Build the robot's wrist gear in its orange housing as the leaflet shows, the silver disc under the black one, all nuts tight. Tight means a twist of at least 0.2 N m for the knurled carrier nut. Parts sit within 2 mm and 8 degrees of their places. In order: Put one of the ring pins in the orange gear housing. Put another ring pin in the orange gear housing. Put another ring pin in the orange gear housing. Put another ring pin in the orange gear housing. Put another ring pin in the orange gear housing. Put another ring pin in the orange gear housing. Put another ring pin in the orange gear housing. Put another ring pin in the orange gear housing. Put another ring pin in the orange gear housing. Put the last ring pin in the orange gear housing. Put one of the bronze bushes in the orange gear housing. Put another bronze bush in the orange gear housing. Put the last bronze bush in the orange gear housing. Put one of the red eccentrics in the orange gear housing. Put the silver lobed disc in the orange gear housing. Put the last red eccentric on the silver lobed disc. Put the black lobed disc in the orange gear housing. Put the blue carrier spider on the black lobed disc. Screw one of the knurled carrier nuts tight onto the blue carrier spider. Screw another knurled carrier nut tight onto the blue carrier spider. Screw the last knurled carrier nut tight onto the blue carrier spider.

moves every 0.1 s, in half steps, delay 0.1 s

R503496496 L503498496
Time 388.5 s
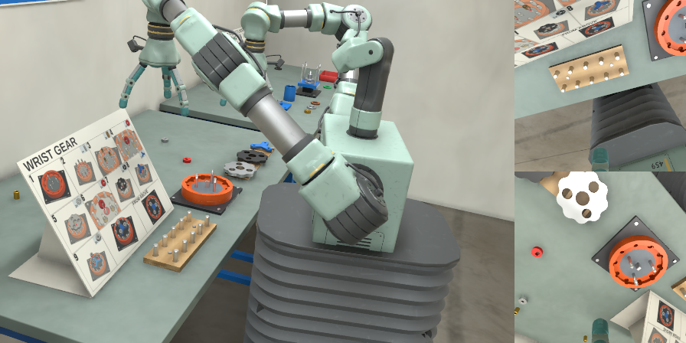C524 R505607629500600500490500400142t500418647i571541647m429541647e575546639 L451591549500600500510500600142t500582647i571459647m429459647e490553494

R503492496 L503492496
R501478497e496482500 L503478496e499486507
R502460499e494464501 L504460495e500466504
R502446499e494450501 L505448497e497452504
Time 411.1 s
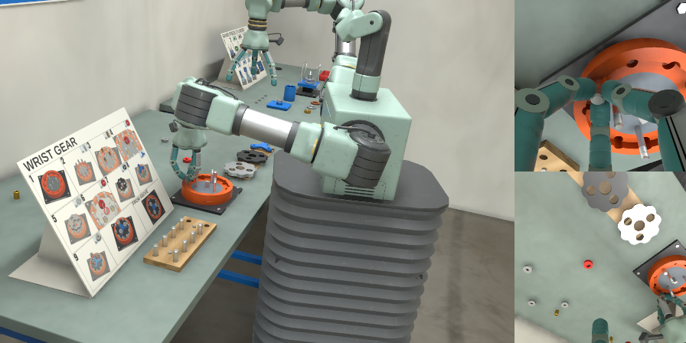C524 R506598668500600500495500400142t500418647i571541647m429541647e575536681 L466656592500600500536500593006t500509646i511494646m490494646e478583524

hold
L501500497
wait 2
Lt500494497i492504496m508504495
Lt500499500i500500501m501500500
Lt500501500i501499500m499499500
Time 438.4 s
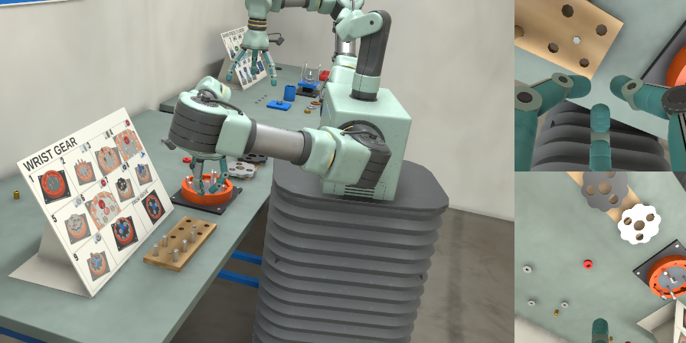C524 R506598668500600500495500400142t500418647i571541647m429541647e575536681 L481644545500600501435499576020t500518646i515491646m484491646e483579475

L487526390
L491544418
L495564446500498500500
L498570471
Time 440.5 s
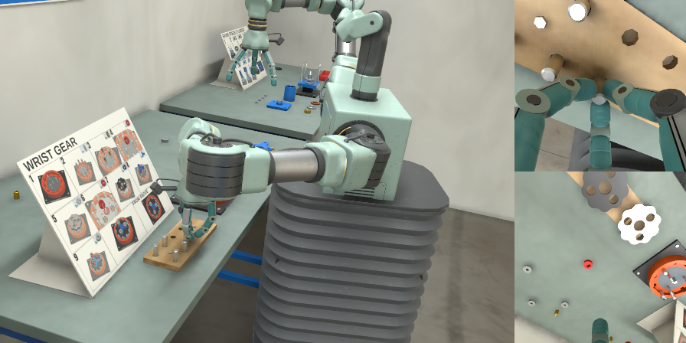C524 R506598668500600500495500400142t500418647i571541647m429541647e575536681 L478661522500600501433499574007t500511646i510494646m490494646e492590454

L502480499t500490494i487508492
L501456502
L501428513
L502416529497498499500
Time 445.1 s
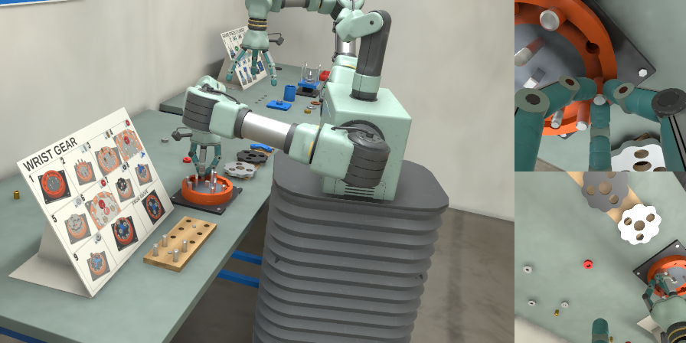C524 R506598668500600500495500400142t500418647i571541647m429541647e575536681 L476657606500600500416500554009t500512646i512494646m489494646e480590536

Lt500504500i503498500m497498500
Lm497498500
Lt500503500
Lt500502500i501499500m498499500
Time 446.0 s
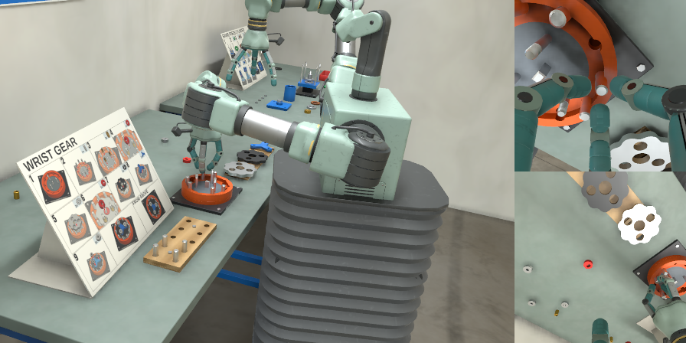C524 R506598668500600500495500400142t500418647i571541647m429541647e575536681 L476652605500600500416500554020t500518646i515491646m484491646e480586535

L491448414500512500500
L487468390500516500500e483482402
L484484376499518498500
L482494368499520498500
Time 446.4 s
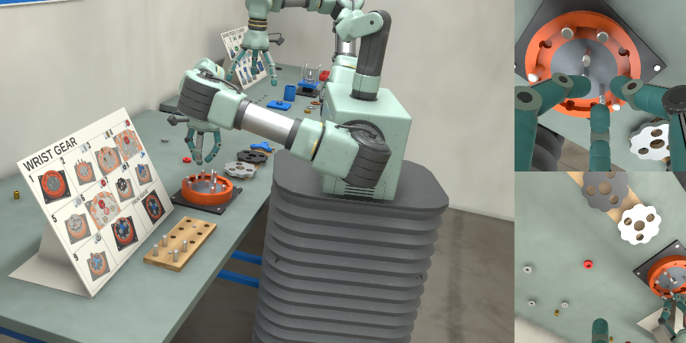C524 R506598668500600500495500400142t500418647i571541647m429541647e575536681 L474642593500600500419499559020t500518646i516491646m484491646e478579522

L483498366500520500500
L485498365500520500500
L485498365498520501500
L483498366497520499500
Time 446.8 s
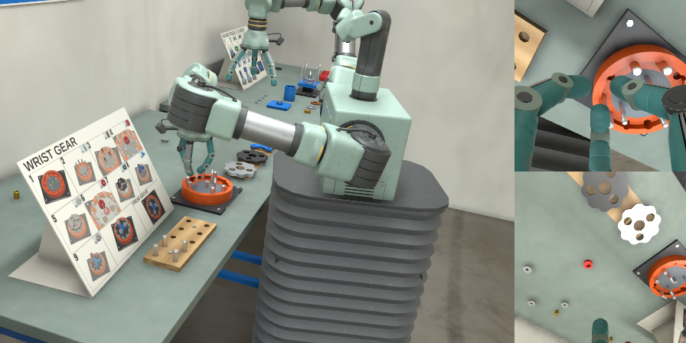C524 R506598668500600500495500400142t500418647i571541647m429541647e575536681 L471642570500600501427499568020t500518646i516491646m484491646e477578500

L482498364497520499500
L482498364500520500500
L482498364500520500500
L484500367500520500500
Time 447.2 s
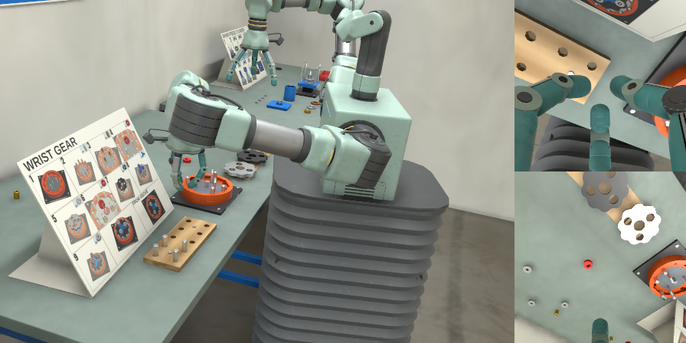C524 R506598668500600500495500400142t500418647i571541647m429541647e576536681 L468642547500600500436500577020t500518646i516491646m484491646e482577478

L485504374500518500500
L486520389500516500500
L487538407498514501500
L492560431497512499500
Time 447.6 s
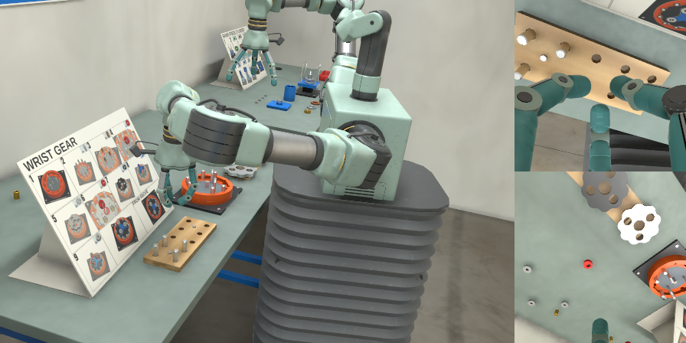C524 R506598668500600500495500400142t500418647i571541647m429541647e575536681 L464643525500600501445499583020t500518646i516491646m484491646e491577459

L495574455
L498576476
L501564490
L501544497
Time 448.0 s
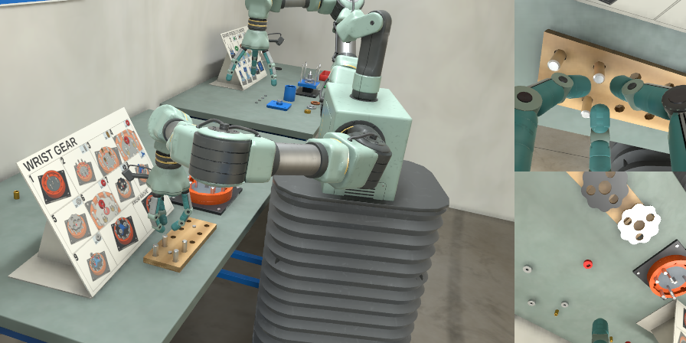C524 R506598668500600500495500400142t500418647i571541647m429541647e575536681 L463655515500600500449501586020t500518646i516491646m484491646e493584453

hold
L502506499
hold
hold
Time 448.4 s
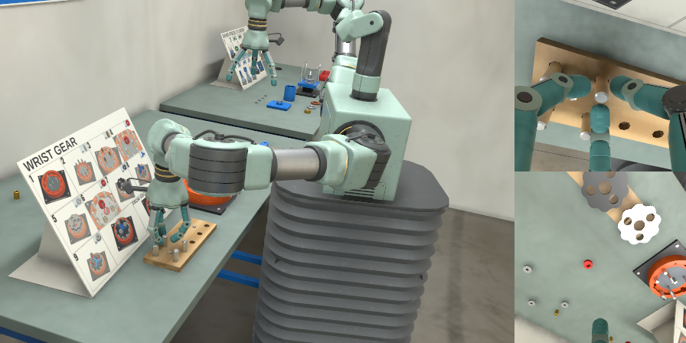C524 R506598668500600500495500400142t500418647i571541647m429541647e575536681 L463661515500600499449501586020t500518646i516491646m484491646e493588453

Lt500496500i497502500m504502500
hold
Lt500496500i497502500m504502500
Lt500496500i496502500m504503500
Lt500496500m504503500
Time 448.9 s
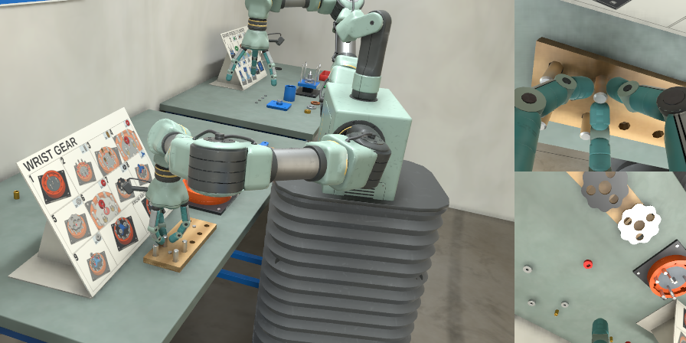C524 R506598668500600500495500400142t500418647i571541647m429541647e575536681 L463661515500600499449501586013t500514646i513493646m487492646e493588453

Lt500496500i496502500m504503500
Lt500498499i497502498m503502498
Lt500494496i491505494m509505494
Lt500490494i486508491m514508491
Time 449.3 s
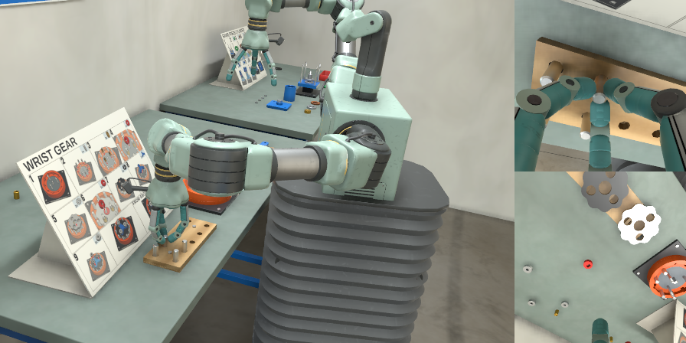C524 R506598668500600500495500400142t500418647i571541647m429541647e575536681 L463661515500600499449501586009t500512647i511494647m489494647e493588453

Lt500489494m514508491
L502492499
L503470501
L505444504
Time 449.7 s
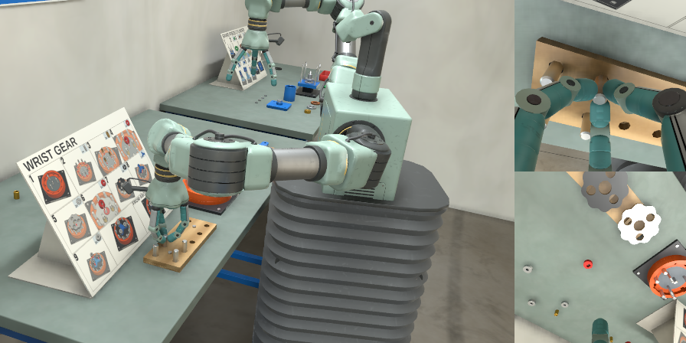C524 R506598668500600500495500400142t500418647i571541647m429541647e575536681 L463660515500600499449501586007t500511646i510495646m490494646e493588453

L510422518503500501500
L514416533
L523426558
L529444578500502500500
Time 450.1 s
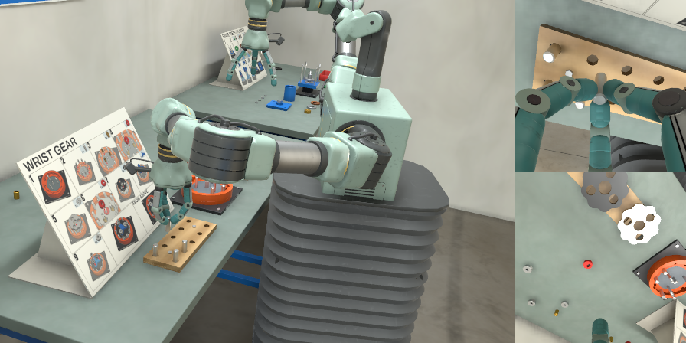C524 R506598668500600500495500400142t500418647i571541647m429541647e575536681 L464648519500600501449499586007t500511646i510495646m490494646e493582454

L536464599
L541480612
L544490622500502500500
L546496625
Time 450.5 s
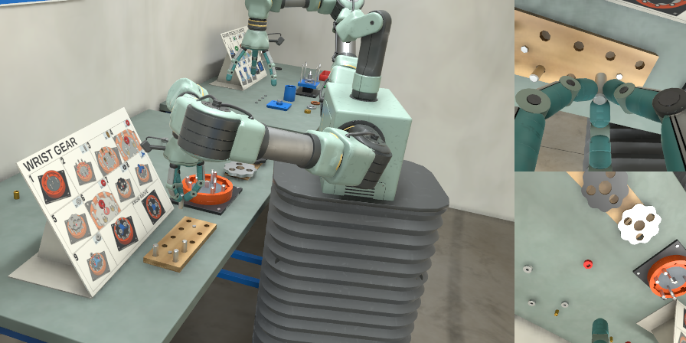C524 R506598668500600500495500400142t500418647i571541647m429541647e575536681 L470642536500600500450500587007t500511646i510495646m490494646e487577465

L546498625500504500500
L546496625
L548496624
L548496624502502499500
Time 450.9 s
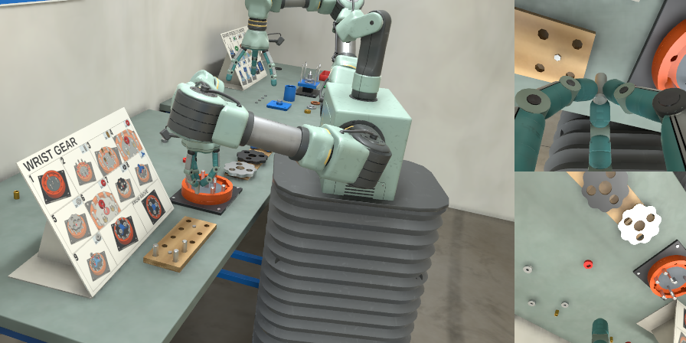C524 R506598668500600500495500400142t500418647i571541647m429541647e575536681 L478642558500600499452500587007t500511646i510495646m490494646e480576486

L548498624
L545498623502504499500
L545500623
L545504619
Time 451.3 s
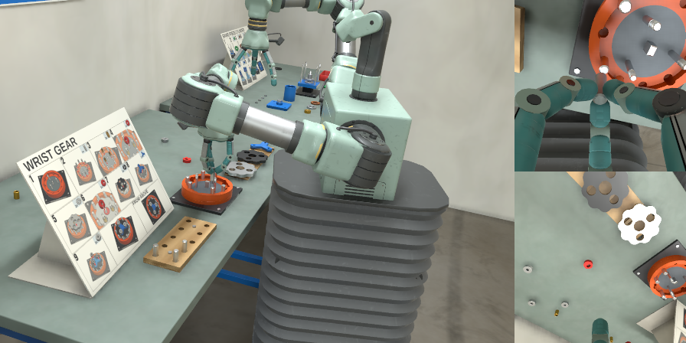C524 R506598668500600500495500400142t500418647i571541647m429541647e575536681 L485642580500600500453500588007t500511646i510495646m490494646e478577508

L541516608501502502500
L534528586
L522542556
L514544529
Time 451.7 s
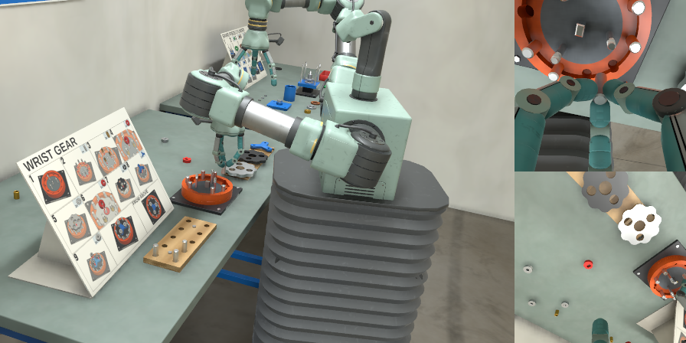C524 R506598668500600500495500400142t500418647i571541647m429541647e575536681 L492645598500600499454501589007t500511646i510495646m490494646e480578528

L505532509
hold
hold
hold
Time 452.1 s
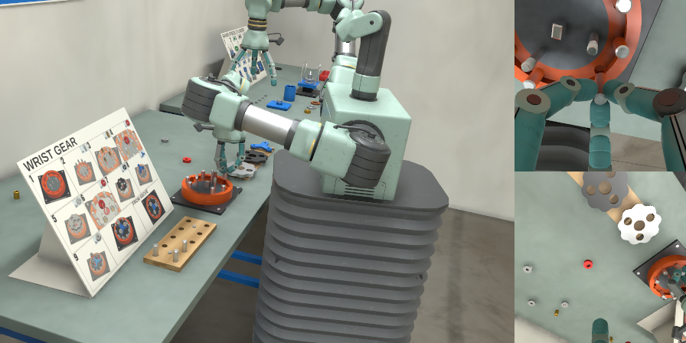C524 R506598668500600500495500400142t500418647i571541647m429541647e575536681 L493651601500600500454500589007t500511646i510495646m490494646e480583532

L504498498
L503502496
L501506497
L500508496
